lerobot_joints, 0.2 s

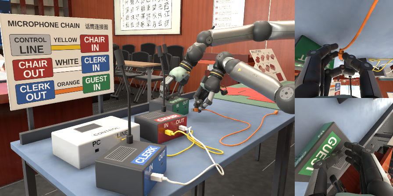R joints 90 7 -101 46 -46 4 99, 805 9 875, 46 34 -82, 68 45 58, 3, tips 0 -10 144, 23 10 147, 0 10 147, -23 10 147. L joints 44 -1 -47 79 -1 -109 -11, 651 30 839, 37 35 -86, -64 77 3, 7, tips 0 4 141, 23 -23 147, 0 -21 149, -23 19 112. Torso joints 660. Base. Camera 496 1141 1135, 33 -92 -22, -94 -33 0
{"right_j1.pos": 89.5, "right_j2.pos": 6.5, "right_j3.pos": -100.8, "right_j4.pos": 46.0, "right_j5.pos": -46.4, "right_j6.pos": 3.6, "right_j7.pos": 99.2, "right_grip.pos": 2, "right_thumb_x.pos": 0.0, "right_thumb_y.pos": -10.4, "right_thumb_z.pos": 143.7, "right_index_x.pos": 23.0, "right_index_y.pos": 9.9, "right_index_z.pos": 146.8, "right_middle_x.pos": 0.0, "right_middle_y.pos": 10.2, "right_middle_z.pos": 146.9, "right_ring_x.pos": -23.0, "right_ring_y.pos": 9.9, "right_ring_z.pos": 146.8, "left_j1.pos": 44.4, "left_j2.pos": -1.2, "left_j3.pos": -47.0, "left_j4.pos": 79.1, "left_j5.pos": -0.9, "left_j6.pos": -108.8, "left_j7.pos": -10.6, "left_grip.pos": 6, "left_thumb_x.pos": 0.0, "left_thumb_y.pos": 4.0, "left_thumb_z.pos": 141.1, "left_index_x.pos": 23.0, "left_index_y.pos": -23.1, "left_index_z.pos": 147.1, "left_middle_x.pos": 0.0, "left_middle_y.pos": -20.8, "left_middle_z.pos": 148.6, "left_ring_x.pos": -23.0, "left_ring_y.pos": 19.3, "left_ring_z.pos": 112.2, "t1.pos": 659.8, "forward.pos": 0.0, "left.pos": 0.0, "turn_left.pos": 0.0}

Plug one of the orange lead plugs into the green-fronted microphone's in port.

{"right_j1.pos": 88.9, "right_j2.pos": 6.1, "right_j3.pos": -101.0, "right_j4.pos": 45.1, "right_j5.pos": -46.2, "right_j6.pos": 4.1, "right_j7.pos": 99.0, "right_grip.pos": 14, "right_thumb_x.pos": 0.0, "right_thumb_y.pos": -24.4, "right_thumb_z.pos": 148.2, "right_index_x.pos": 23.0, "right_index_y.pos": 10.2, "right_index_z.pos": 146.9, "right_middle_x.pos": 0.0, "right_middle_y.pos": 10.2, "right_middle_z.pos": 146.9, "right_ring_x.pos": -23.0, "right_ring_y.pos": 10.2, "right_ring_z.pos": 146.9, "left_j1.pos": 47.0, "left_j2.pos": -2.0, "left_j3.pos": -49.7, "left_j4.pos": 75.4, "left_j5.pos": -4.1, "left_j6.pos": -110.4, "left_j7.pos": -13.4, "left_grip.pos": 0, "left_thumb_x.pos": 0.0, "left_thumb_y.pos": -1.8, "left_thumb_z.pos": 137.9, "left_index_x.pos": 23.0, "left_index_y.pos": -22.9, "left_index_z.pos": 147.0, "left_middle_x.pos": 0.0, "left_middle_y.pos": -9.8, "left_middle_z.pos": 145.3, "left_ring_x.pos": -23.0, "left_ring_y.pos": 19.0, "left_ring_z.pos": 111.9, "t1.pos": 659.4, "forward.pos": 0.1, "left.pos": 0.0, "turn_left.pos": 0.0}
